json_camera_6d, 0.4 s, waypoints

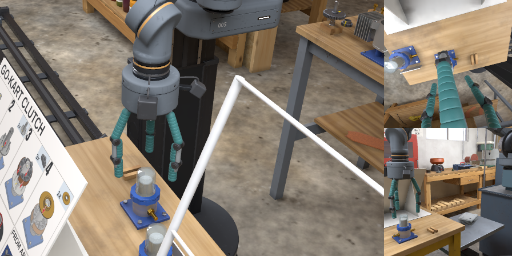R -86 70 1086, -8 84 54, -85 -33 40, 100. Camera 772, 8 -84 -54
{"arm": {"position": [-0.086, 0.070, 1.086], "rotation": [-0.515, 0.427, -0.743, -0.854, -0.335, 0.399], "gripper": 0.100}}

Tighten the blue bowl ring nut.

{"arm": {"position": [-0.083, 0.029, 1.057], "rotation": [-0.514, 0.436, -0.738, -0.854, -0.338, 0.395], "gripper": 0.124}}
